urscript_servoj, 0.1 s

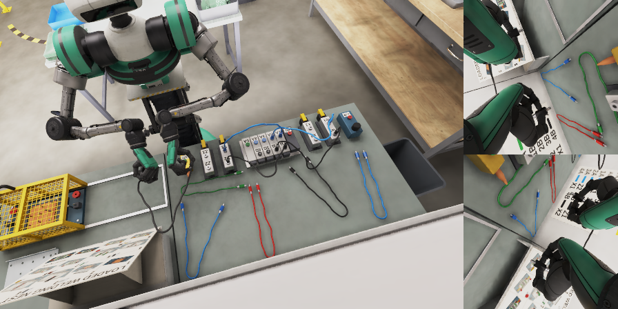R joints 49 36 -68 120 4 -85 -12, 501 -104 212, 62 -62 -48, 57 78 -27, 1, tips 19 35 106, 19 57 107, 7 45 63, -10 43 56, -22 42 51. L joints 50 32 -63 116 9 -89 -9, 502 97 213, 50 63 -60, -63 74 24, 3, tips 17 -34 107, 18 -58 107, 7 -45 63, -11 -43 56, -22 -42 50. Torso joints 356. Base. Camera 888 234 992, -46 3 -89, 25 96 -9
servoj([0.8630, 0.6273, -1.1795, 2.0893, 0.0647, -1.4762, -0.2125]) # right
rq_move(252) # right
set_thumb([0.019, 0.035, 0.106]) # right
set_index([0.019, 0.057, 0.107]) # right
set_middle([0.007, 0.045, 0.063]) # right
set_ring([-0.010, 0.043, 0.056]) # right
set_little([-0.022, 0.042, 0.051]) # right
servoj([0.8698, 0.5509, -1.1058, 2.0274, 0.1618, -1.5549, -0.1498]) # left
rq_move(248) # left
set_thumb([0.017, -0.034, 0.107]) # left
set_index([0.018, -0.058, 0.107]) # left
set_middle([0.007, -0.045, 0.063]) # left
set_ring([-0.011, -0.043, 0.056]) # left
set_little([-0.022, -0.042, 0.050]) # left
set_torso([0.356])
set_base([0.000, 0.000, 0.0000])

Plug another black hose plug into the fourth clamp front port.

servoj([0.8200, 0.7172, -1.2179, 2.1710, -0.0391, -1.3620, -0.1877]) # right
rq_move(255) # right
set_thumb([0.020, 0.050, 0.098]) # right
set_index([0.022, 0.042, 0.098]) # right
set_ring([-0.011, 0.043, 0.056]) # right
set_little([-0.021, 0.042, 0.051]) # right
servoj([0.8278, 0.6452, -1.1414, 2.1270, 0.0802, -1.4521, -0.1434]) # left
rq_move(255) # left
set_thumb([0.019, -0.047, 0.100]) # left
set_index([0.021, -0.046, 0.100]) # left
set_middle([0.007, -0.045, 0.062]) # left
set_ring([-0.011, -0.043, 0.055]) # left
